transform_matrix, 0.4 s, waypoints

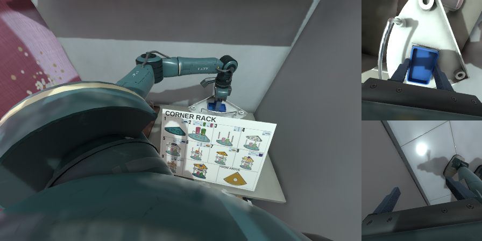R 32 -377 443, 1 -3 -100, -53 85 -3, 110. L 533 338 979, 0 0 -100, 73 68 0, 56. Base. Head 52 46. Camera 79 63 1384, 43 55 -72, 78 -62 0
right matrix: -0.850 -0.527 0.013 0.032 -0.527 0.849 -0.028 -0.377 0.004 -0.031 -1.000 0.443; gripper: 0.110
left matrix: -0.684 0.729 -0.001 0.533 0.729 0.684 -0.001 0.338 -0.001 -0.001 -1.000 0.979; gripper: 0.056
base: 0.000 0.000 0.000
head: 0.901 0.801

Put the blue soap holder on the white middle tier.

left matrix: -0.684 0.729 -0.001 0.533 0.729 0.684 -0.001 0.338 -0.001 -0.001 -1.000 0.974; gripper: 0.053
